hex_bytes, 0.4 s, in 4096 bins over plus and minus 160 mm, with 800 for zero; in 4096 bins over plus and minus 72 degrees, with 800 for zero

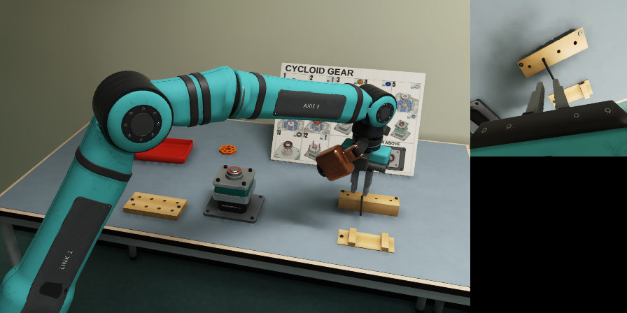R 306 664 1009, 0 100 0, 88 0 -48, 18. Camera 749, 0 49 87, 100 1 0

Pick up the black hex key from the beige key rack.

8358158668017FE775D51
